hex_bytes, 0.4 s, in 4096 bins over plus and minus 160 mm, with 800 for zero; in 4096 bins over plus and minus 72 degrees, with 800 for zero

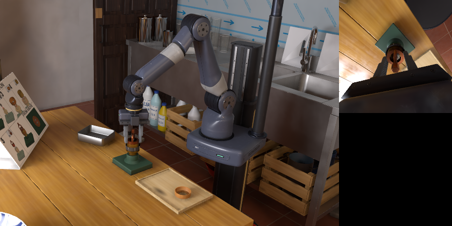R -105 669 1401, 0 100 0, 97 0 22, 45. Camera 786, 2 36 93, 100 -6 0

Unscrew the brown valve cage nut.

7FD8007FC7FD7FF327AC3
